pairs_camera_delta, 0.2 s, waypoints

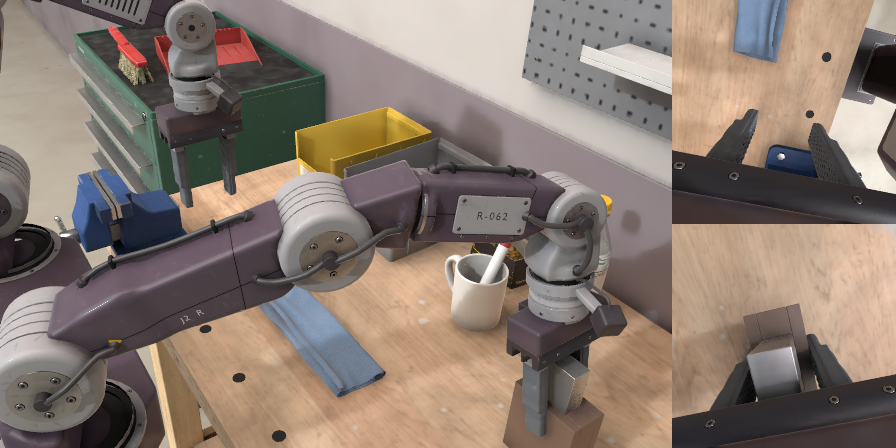R 258 222 789, 10 91 41, -84 29 -45, 50. L -196 -50 1022, 0 83 55, -85 29 -44, 59. Camera 1582, 0 -84 -55

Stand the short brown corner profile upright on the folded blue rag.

R: position x=+0 y=+0 z=+0 rotation rx=+0.0 ry=+0.0 rz=-0.1 grip=-10 | L: position x=+0 y=+0 z=+0
